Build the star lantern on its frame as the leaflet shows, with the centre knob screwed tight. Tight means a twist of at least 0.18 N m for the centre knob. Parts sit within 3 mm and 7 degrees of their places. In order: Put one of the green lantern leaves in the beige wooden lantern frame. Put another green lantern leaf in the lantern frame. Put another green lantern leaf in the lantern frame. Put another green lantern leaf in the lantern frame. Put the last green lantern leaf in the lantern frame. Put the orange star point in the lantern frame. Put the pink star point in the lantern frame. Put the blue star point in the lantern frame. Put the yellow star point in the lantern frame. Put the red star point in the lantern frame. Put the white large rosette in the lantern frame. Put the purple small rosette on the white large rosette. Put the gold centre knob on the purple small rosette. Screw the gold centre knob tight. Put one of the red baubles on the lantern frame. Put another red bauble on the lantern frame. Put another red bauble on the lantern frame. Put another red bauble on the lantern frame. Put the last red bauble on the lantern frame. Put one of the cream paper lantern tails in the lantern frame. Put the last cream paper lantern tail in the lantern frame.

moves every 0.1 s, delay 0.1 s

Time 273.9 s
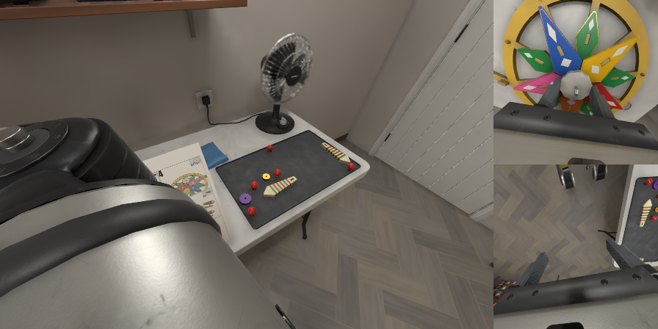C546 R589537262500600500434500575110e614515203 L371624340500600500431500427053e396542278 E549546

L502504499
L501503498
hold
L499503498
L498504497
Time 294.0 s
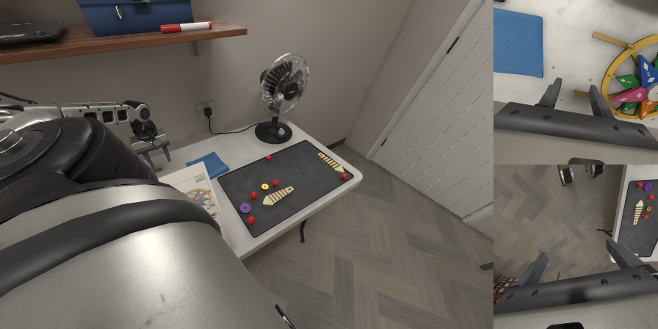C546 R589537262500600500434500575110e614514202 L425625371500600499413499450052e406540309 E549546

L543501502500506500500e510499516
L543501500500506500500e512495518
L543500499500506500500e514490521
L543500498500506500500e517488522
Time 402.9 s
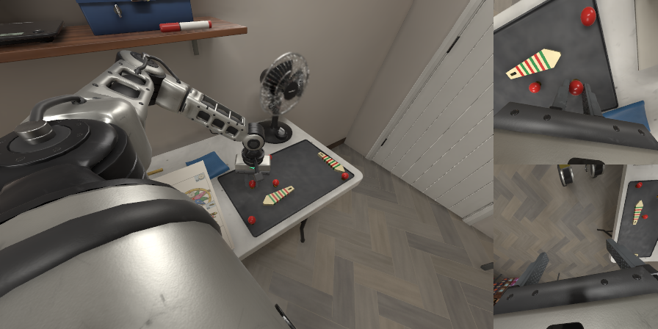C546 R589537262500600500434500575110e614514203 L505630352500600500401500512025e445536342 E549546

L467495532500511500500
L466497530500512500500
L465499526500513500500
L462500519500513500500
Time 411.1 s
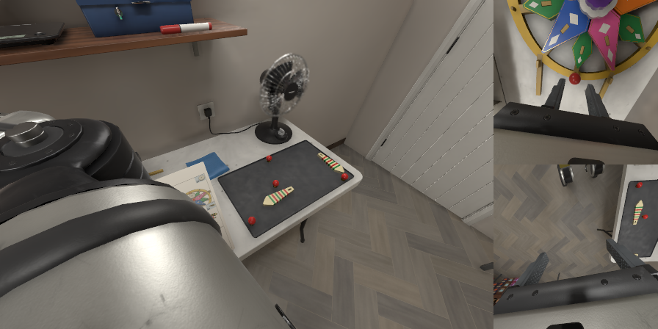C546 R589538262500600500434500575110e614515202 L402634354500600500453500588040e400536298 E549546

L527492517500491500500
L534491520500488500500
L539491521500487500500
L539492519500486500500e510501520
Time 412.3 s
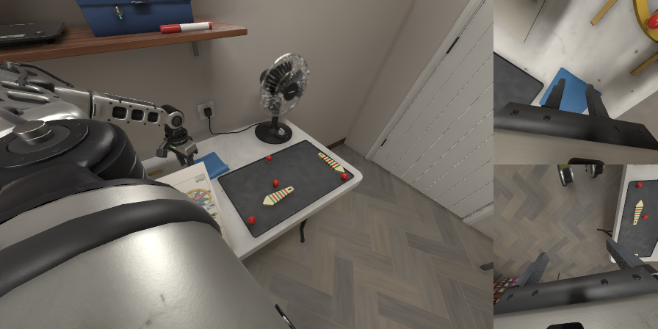C546 R589537262500600500434500575110e614515203 L455627366500600500412500547040e414534321 E549546

L546500499500487500500
L545499499500487499500
L543499499500486499500
L542499499500485500500
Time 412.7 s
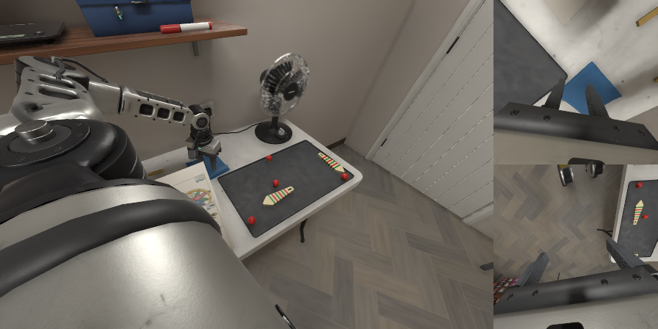C546 R589537262500600500434500575110e614515202 L472627366500600500405500532040e424535330 E549546

L541499498500484500500
L539500495500484499500e526498517
L533501486500484499500
L528502478500483500500
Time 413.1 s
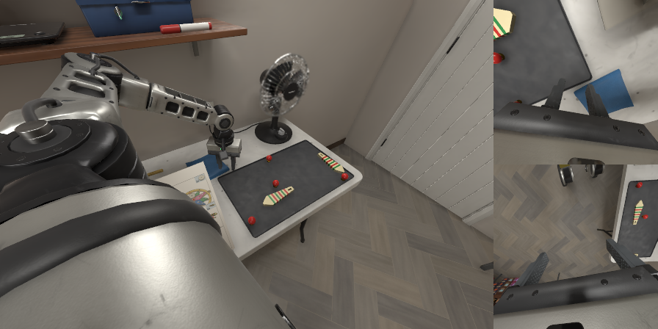C546 R589538262500600500434500575110e614515202 L491628363500600500400500505040e435535337 E549546

L524503469500483500500
L523504464500484500500
L520504459500486500500
L517504457500488500500e512501506
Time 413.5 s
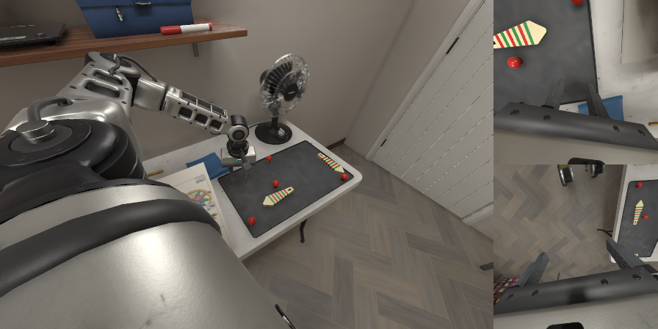C546 R589538262500600500434500575110e614515202 L501629347499600500402499482040e440537340 E549546

L514504457500490499500e514500506
L513504458500493499500e515504505
L512509460499496500500
L510515463
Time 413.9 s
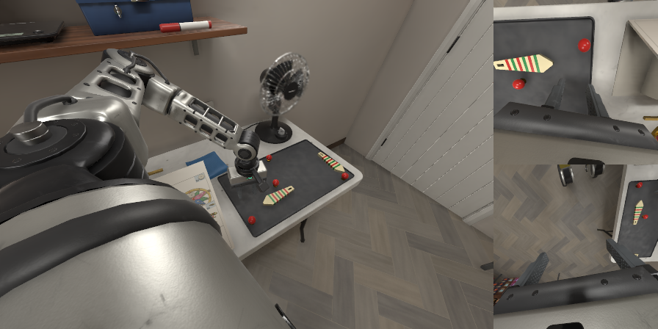C546 R589537262500600500434500575110e614515203 L507631329500600500404500471040e448538343 E549546

L508517470
L505515479
L502508490
L500502497
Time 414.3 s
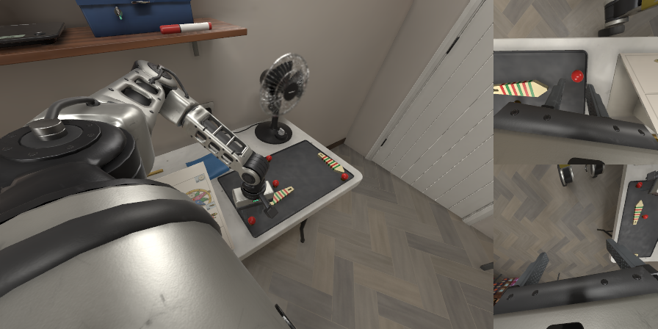C546 R589538262500600500434500575110e614515202 L509637319500600500404500471040e454542344 E549546

hold
hold
L500501500
L500502500
L500503499
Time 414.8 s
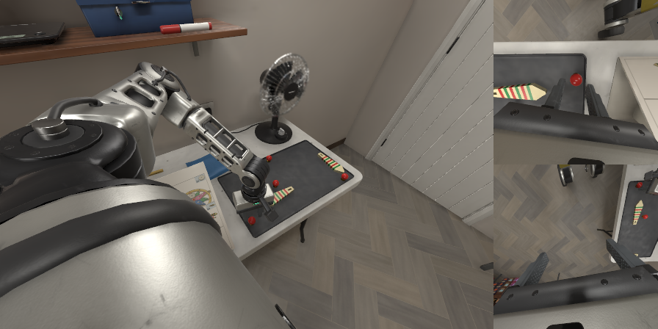C546 R589538262500600500434500575110e614515202 L509638319500600500404500471040e455542344 E549546

L500504499
L499505500
L499506500
L500506499
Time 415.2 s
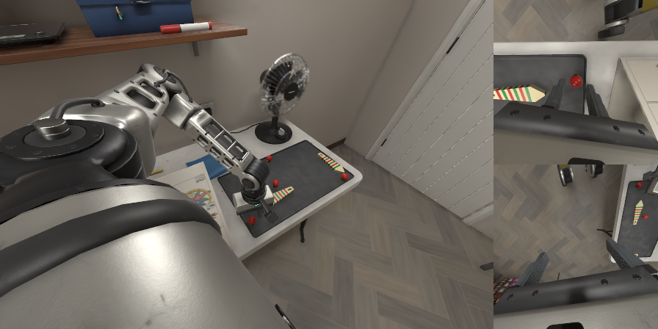C546 R589538262500600500434500575110e614515202 L509640319500600500404500471040e455543344 E549546

L500505499
L500505500
L500506500
L500505500
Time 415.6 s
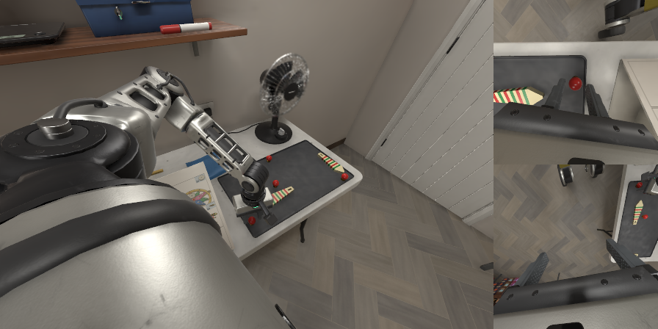C546 R589538262500600500434500575110e614515202 L509642319500600500404500471040e456545344 E549546

L500505500
L500505500
L500506500
L500506500
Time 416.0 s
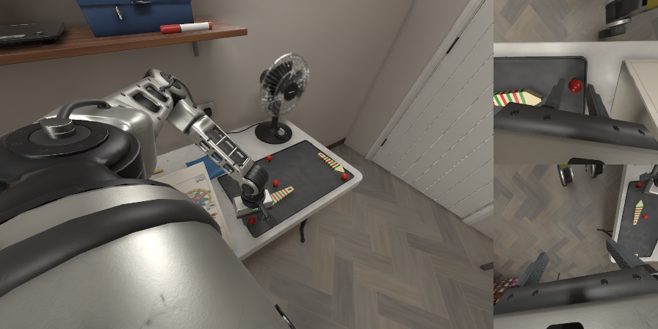C546 R589538262500600500434500575110e614515202 L509644319500600500404500471040e457546344 E549546

L500504500
hold
L500500500
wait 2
L500500500500500500460
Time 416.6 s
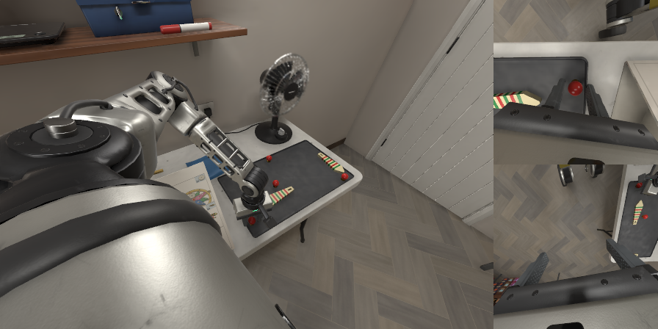C546 R589538262500600500434500575110e614515202 L509646319500600500404500471040e458546344 E549546

hold
hold
hold
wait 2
L500491499e499493501
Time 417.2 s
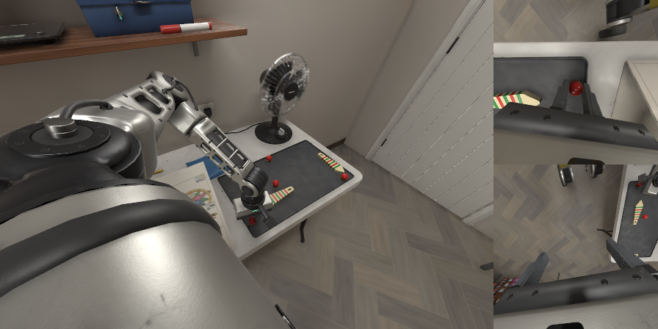C546 R589538262500600500434500575110e614515202 L509645319500600500404500471025e458546344 E549546

L501480499
L499470503500499500500
L496465510500498500500
L492473523500494500500
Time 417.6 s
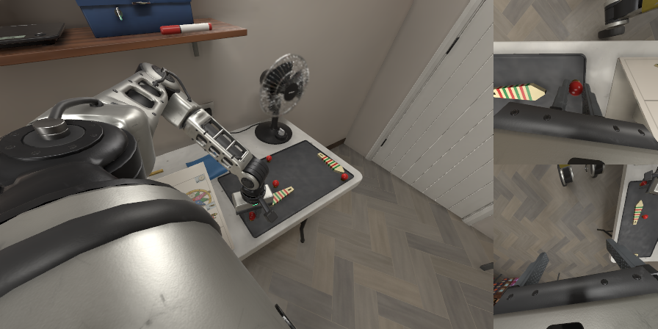C546 R589538262500600500434500575110e614515202 L508632322501600500405500468025e451540343 E549546

L489487535500491501500
L487495542500489501500
L487497544500488500500
L486497543501488500500
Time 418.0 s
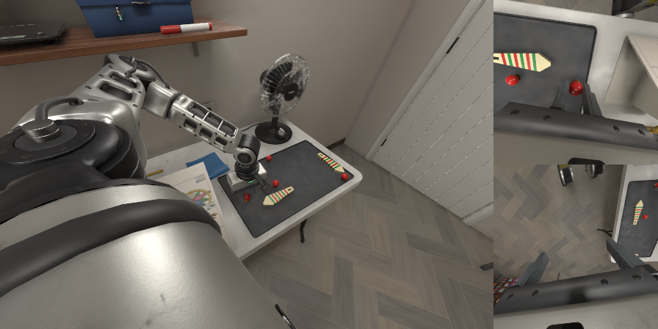C546 R589538262500600500434500575110e614515202 L503630337500600500411500455025e442537340 E549546

L485496542501488500500
L483495541500486500500
L480495539500485500500
L475495532501484500500
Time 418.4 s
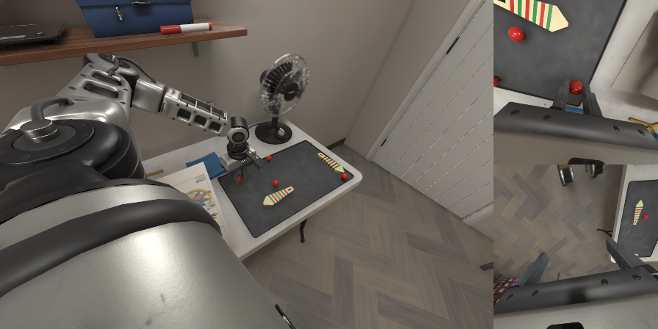C546 R589538262500600500434500575110e614515202 L496628355500600500422500437025e436536338 E549546

L470495524501484500500
L464495514500484500500
L459495507500484500500
L456496505500485500500
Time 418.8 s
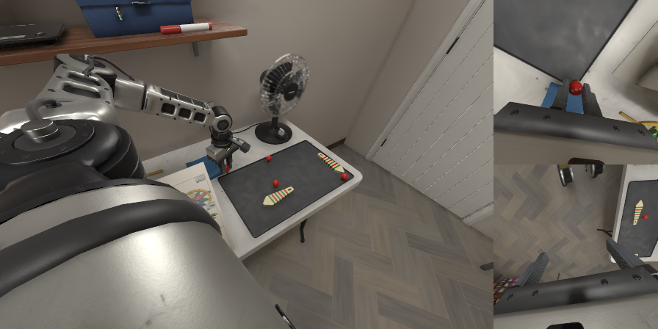C546 R589538262500600500434500575110e614515202 L478625363500600500442501419025e426535332 E549546

L455497505500487500500
Re500500500 L454497505500488501500e474501476
L453497505500488501500
L455498505500488500500
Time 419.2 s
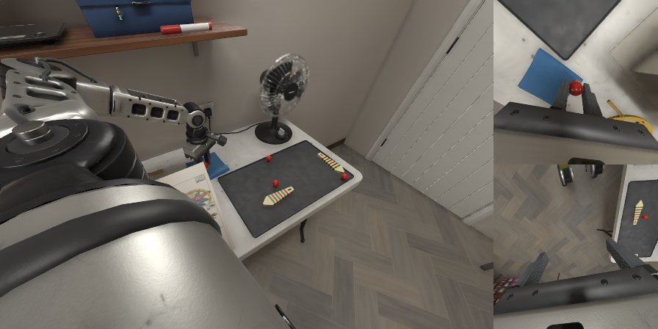C546 R589538262500600500434500575110e614515202 L458624365500600500458500409025e414534321 E549546

L455499504500488500500
L455499503500487500500
L455499503500487500500
L455498501500487500500
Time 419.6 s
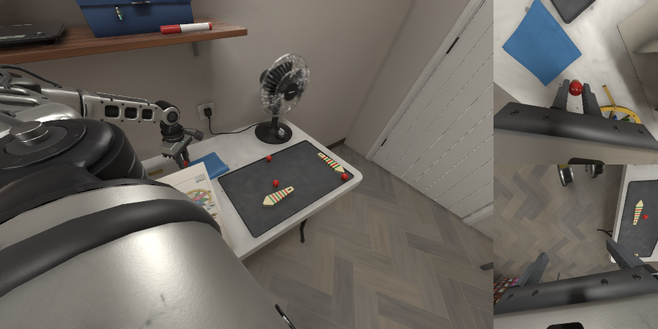C546 R589538262500600500434500575110e614515202 L438624366500600500477500403025e407534312 E549546

L455497499500486501500e488501480
L455499496500486501500e489502480
L455501494500487500500e490501480
L456500491500487500500e491500480
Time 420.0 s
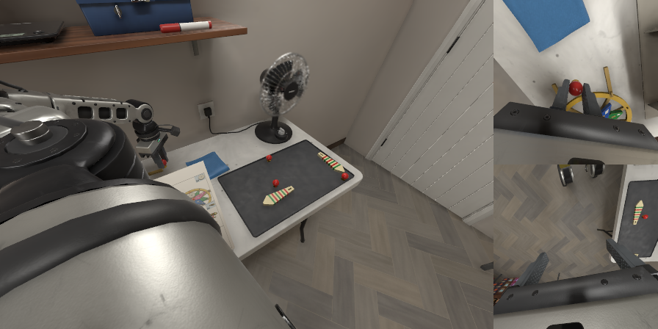C546 R589537262500600500434500575110e614514203 L421622365500600500495500400025e402533304 E549546

L457498488500487500500
L458499483500487500500
L458500480500488500500
L460499479500488501500
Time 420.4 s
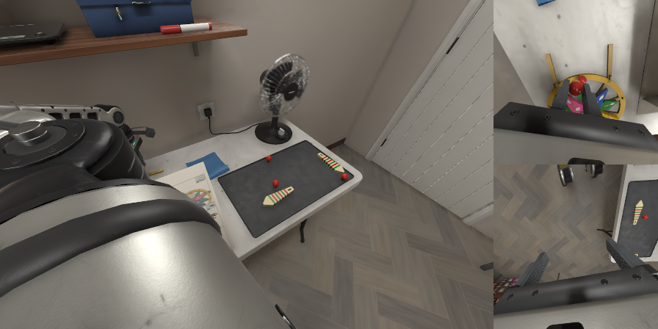C546 R589538262500600500434500575110e614515202 L402623358500600500514500401025e399534294 E549546

L462499478500487501500
L463500475500487500500e494502477
L463501472500487500500
L465501471500487500500
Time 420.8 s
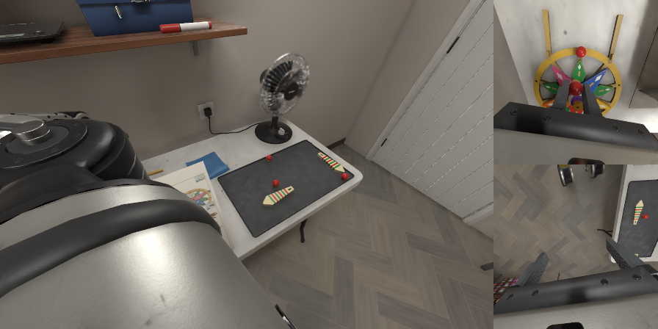C546 R589537262500600500434500575110e614514203 L385621347500600500533500406025e396532284 E549546

L467502470500486500500
L470502468500485500500
L472502466500485500500
L475503463500485500500e499496478
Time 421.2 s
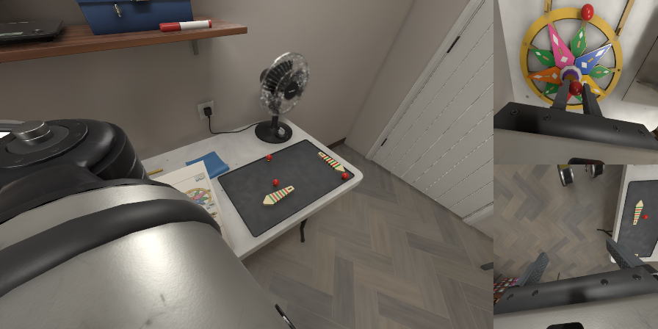C546 R589537262500600500434500575110e614514203 L370623331500600501556500417025e395532274 E549546

L478505461500485500500e500487484
L481508461500486500500e500487488
L482512462500487500500e501492489
L481519466500491500500e500505492
